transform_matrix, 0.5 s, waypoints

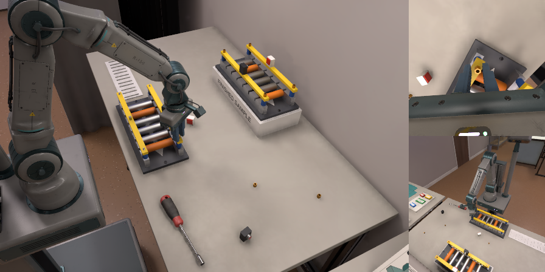R 460 -4 97, 0 0 -100, -82 -57 0, 19. Base. Camera 234 -697 843, 29 63 -72, 91 -41 1
matrix: 0.568 -0.823 0.001 0.460 -0.823 -0.568 -0.004 -0.004 0.004 0.001 -1.000 0.097; gripper: 0.019
base: 0.000 0.000 0.000

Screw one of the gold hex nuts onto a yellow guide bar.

matrix: 0.974 0.225 0.004 0.460 0.225 -0.974 0.001 -0.005 0.004 0.000 -1.000 0.097
